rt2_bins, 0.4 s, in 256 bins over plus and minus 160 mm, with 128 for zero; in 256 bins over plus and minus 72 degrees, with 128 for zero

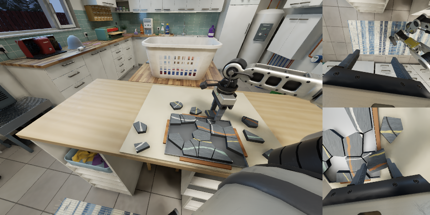R 312 -443 66, 0 -1 -100, 83 -56 1, 56. L 289 341 115, 1 -1 -100, -77 -64 0, 92. Base. Head -29 40. Camera 114 -42 411, 67 -37 -64, -49 -87 0

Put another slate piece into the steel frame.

0 144 202 128 128 128 202 151 128 128 128 128 128 128 42 128 128 128 128 128
